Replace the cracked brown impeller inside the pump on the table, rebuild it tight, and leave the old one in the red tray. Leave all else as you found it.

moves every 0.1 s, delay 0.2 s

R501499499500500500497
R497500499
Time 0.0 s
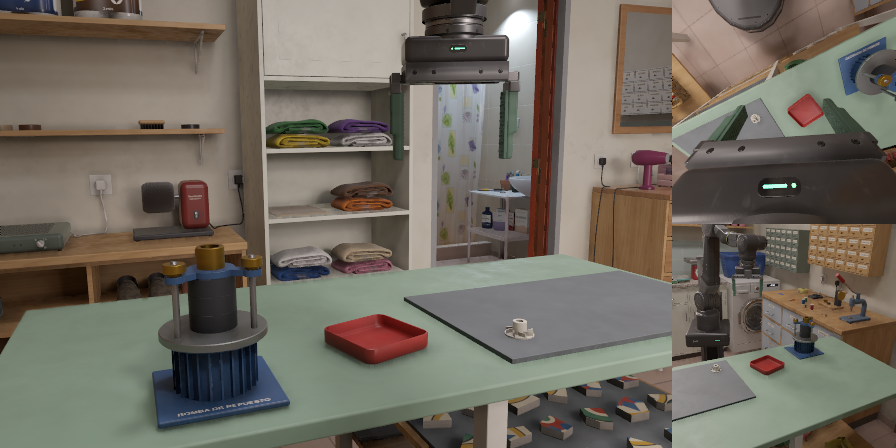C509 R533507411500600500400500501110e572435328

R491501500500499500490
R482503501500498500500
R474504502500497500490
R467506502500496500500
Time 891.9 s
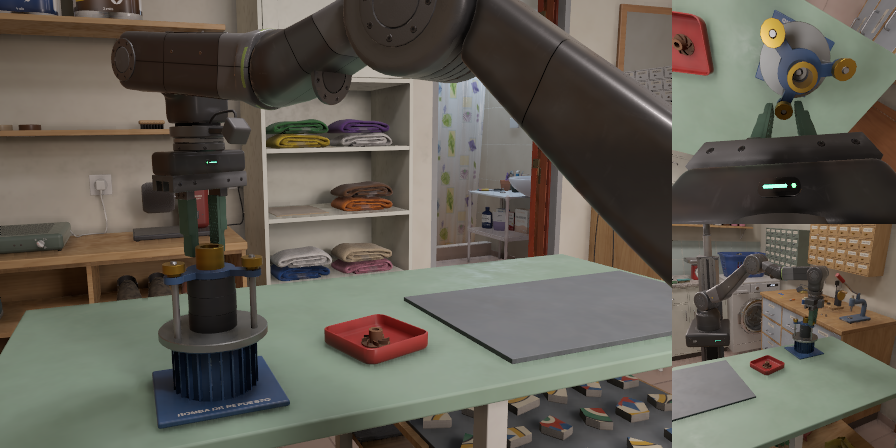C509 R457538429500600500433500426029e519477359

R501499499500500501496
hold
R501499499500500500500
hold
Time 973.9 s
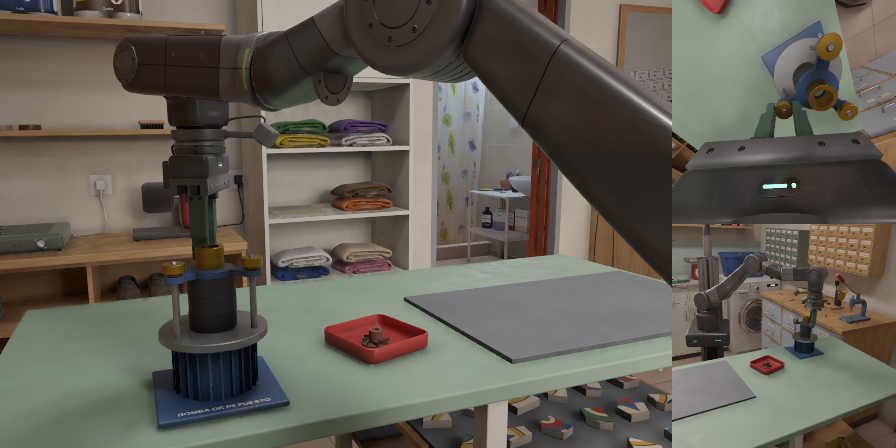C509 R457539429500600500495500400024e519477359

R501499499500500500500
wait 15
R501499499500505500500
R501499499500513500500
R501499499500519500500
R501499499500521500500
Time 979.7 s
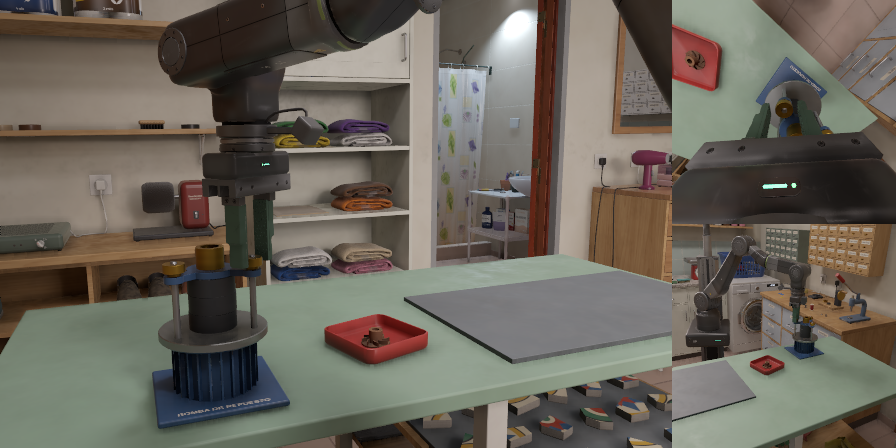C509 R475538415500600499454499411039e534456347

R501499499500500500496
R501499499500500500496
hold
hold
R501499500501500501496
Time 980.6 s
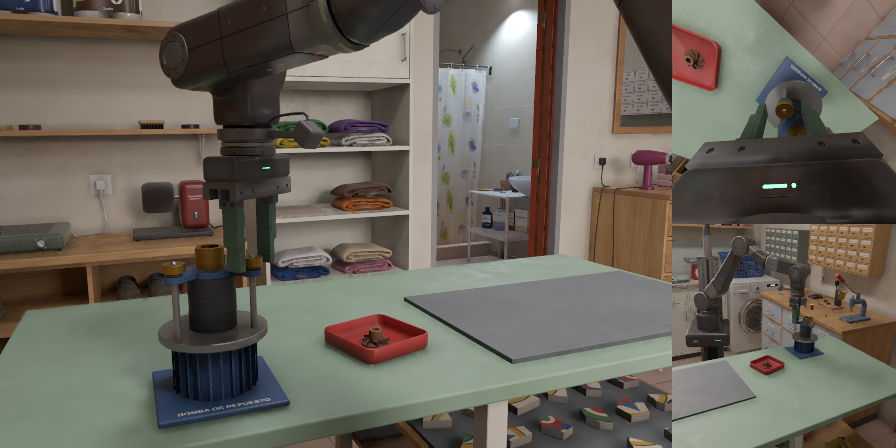C509 R475539415499600500454500411043e534456347

hold
R501499499500500500496
hold
hold
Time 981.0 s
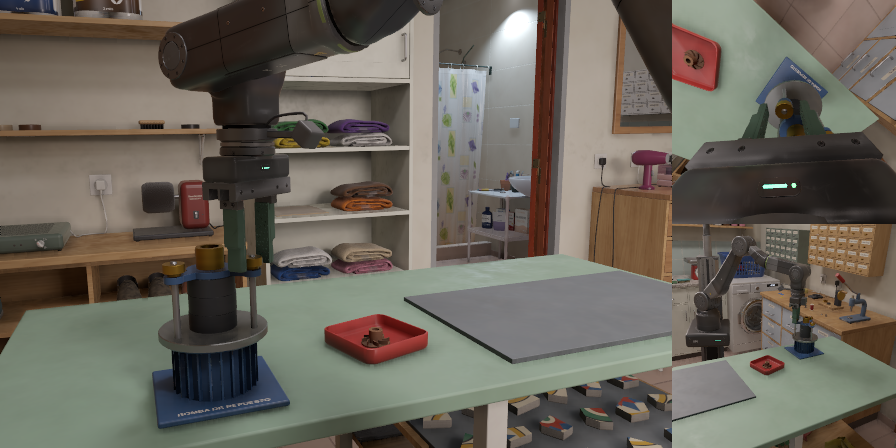C509 R474539415500600500454500411045e534456347

hold
R501498499500500500493
R501498498
R501499498500500500493
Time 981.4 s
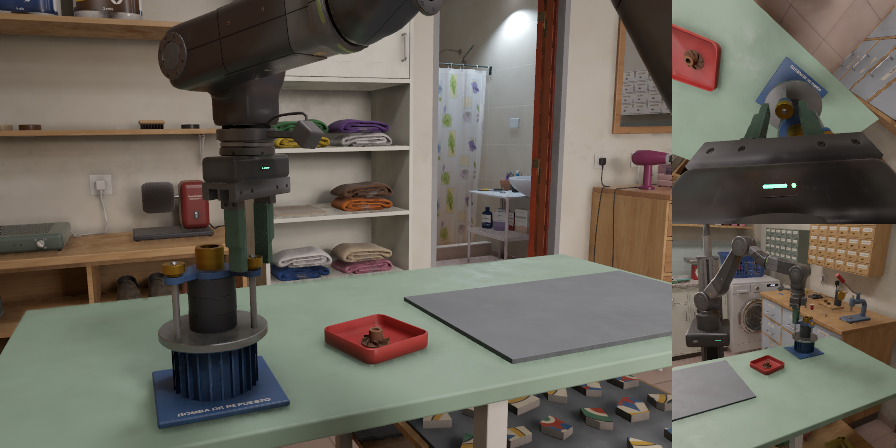C509 R474539415500600500454499411034e534456347

hold
R501499499500500500493
hold
hold
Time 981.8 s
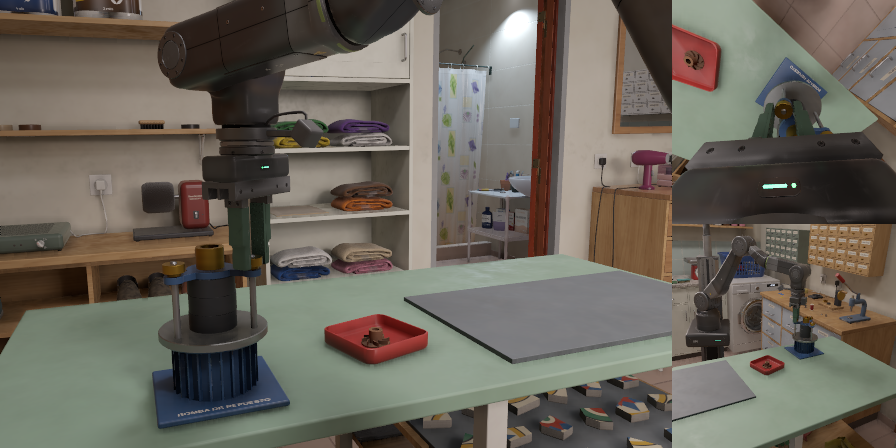C509 R475539415500600499454499411025e534456347

hold
R500499499500500500493
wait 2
R500499499500505501500
R500498499500511501500
R501498499500513500500
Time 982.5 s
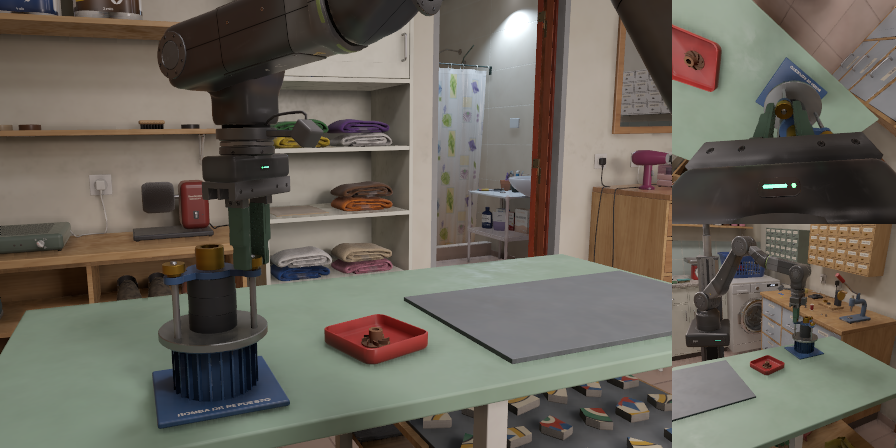C509 R475539415500600499451499413025e534456347

R501498499500513500500
R501498499500513500500
R501498499500513500500
R500499499500513500500
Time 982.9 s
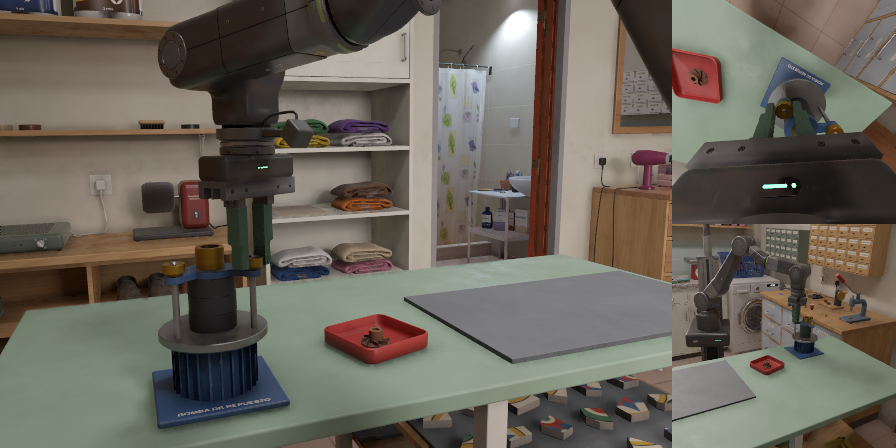C509 R475539415500600499436499423025e534456347

R500499499500513500500
R500499499500513500500
R500499499501513500500
R500499499501513500500
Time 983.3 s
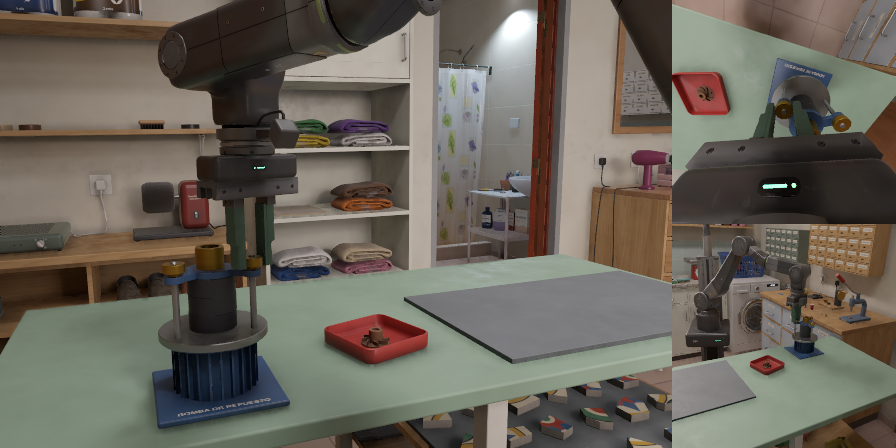C509 R475539415500600499421499439025e534457347

R500499499500513500500
R500499499500513500500
R501499499500513500500
R501499499500512500500
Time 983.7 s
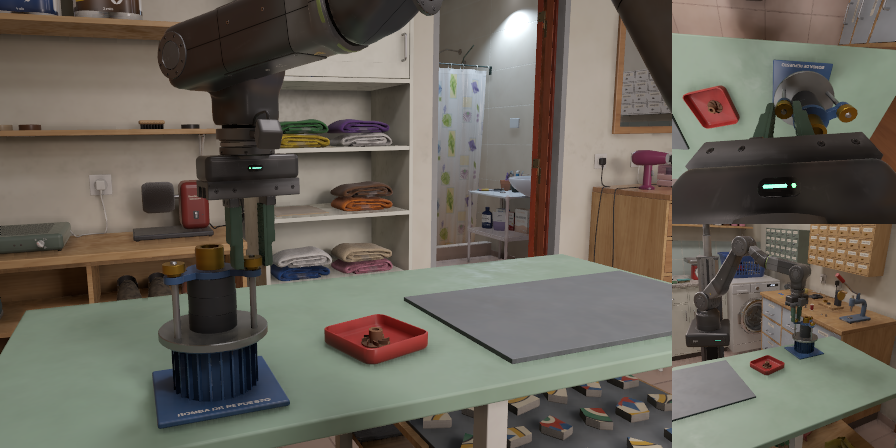C509 R475539415500600500411500454025e534456347

R501499499500512500500
R500498499500513500500
R500498499500513500500
R500498499500513500500
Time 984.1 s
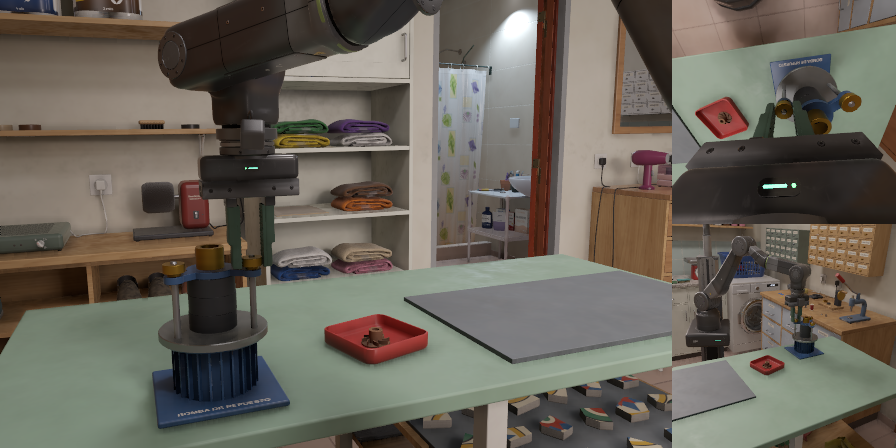C509 R475539415500600499403500475025e534456347

R500499499500513500500
R501499499500513500500
R501499499500513500500
R500499499500513500500
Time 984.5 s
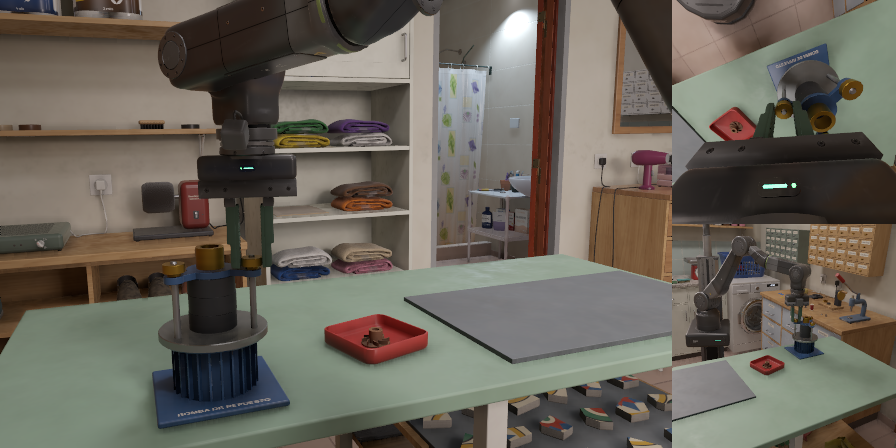C509 R475539415500600499400500492025e534457347

R500499499500512500500
R500499499500512500500
R500498499500513500500
R500498499500513500500
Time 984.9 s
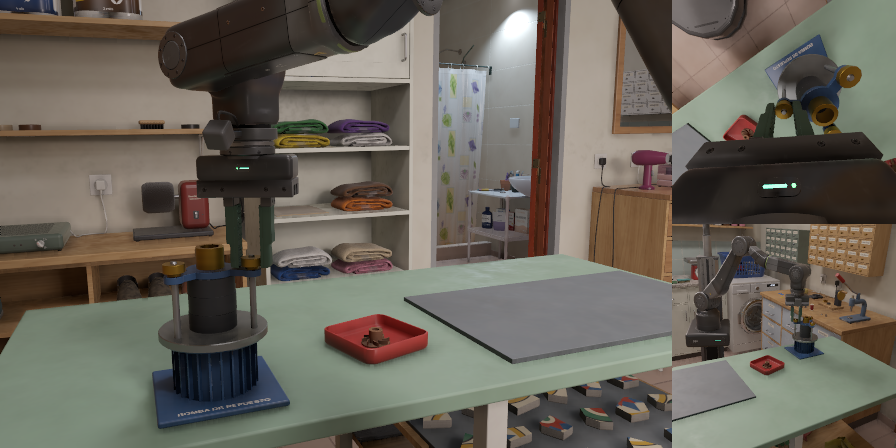C509 R475539415500600499401500514025e534457347

R500498499500513500500
R500498499500513500500
R500498499500513500500
R500498499500513500500
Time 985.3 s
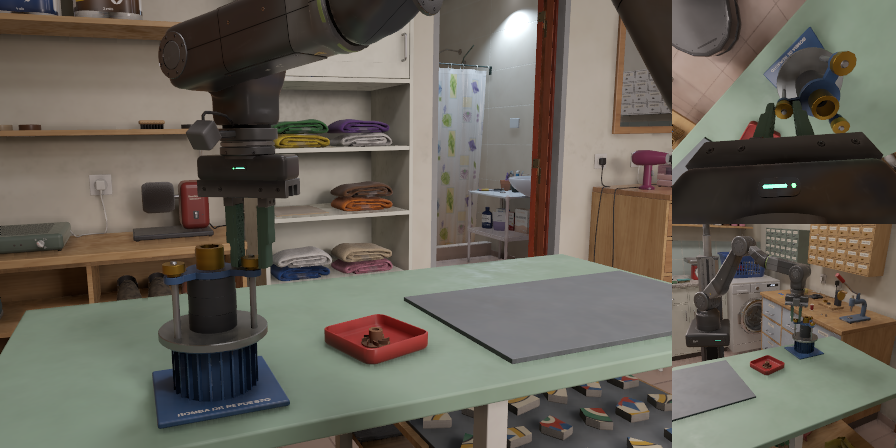C509 R475539415500600499406500534025e534456347

R500498499500512500500
R500498499500512500500
R500498499500513500500
R500498499500513500500
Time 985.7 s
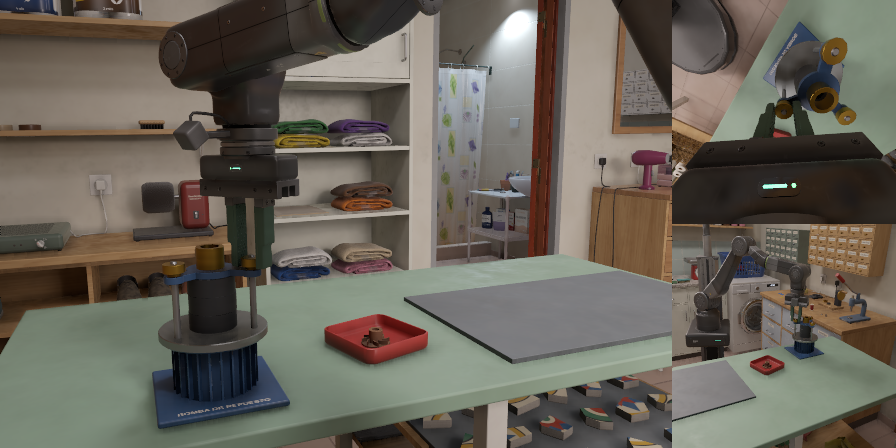C509 R475539415500600500414500552025e534456347

R500498499500513500500
R500498499500513500500
R500498499500513500500
R500498499500513500500
